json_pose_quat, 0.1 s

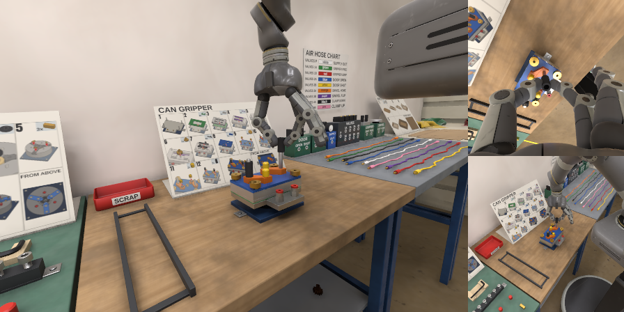R 432 146 163, -4 -4 -100, -63 -77 6, 11, tips 0 -18 175, 30 96 176, 0 16 177, -30 94 176. Base. Camera -57 367 241, 96 -19 -22, -21 -98 -6
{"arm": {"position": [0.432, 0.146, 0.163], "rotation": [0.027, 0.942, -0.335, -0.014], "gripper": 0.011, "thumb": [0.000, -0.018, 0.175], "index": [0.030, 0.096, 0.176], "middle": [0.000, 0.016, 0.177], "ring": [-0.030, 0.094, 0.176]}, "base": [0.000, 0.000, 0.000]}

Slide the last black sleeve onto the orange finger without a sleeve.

{"arm": {"position": [0.432, 0.147, 0.165], "rotation": [0.026, 0.942, -0.335, -0.016], "gripper": 0.000, "thumb": [0.000, -0.009, 0.172], "middle": [0.000, 0.001, 0.171], "ring": [-0.030, 0.094, 0.177]}}
